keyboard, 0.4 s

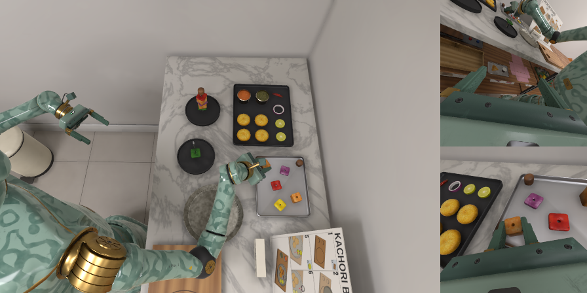R 185 1013 362, 67 63 39, 49 0 -87, 31. L -474 971 483, 84 33 -43, -30 -39 -87, 110. Base. Camera 1039, 1 92 40, 100 -1 0

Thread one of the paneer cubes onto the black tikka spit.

R> r18 q1 x4
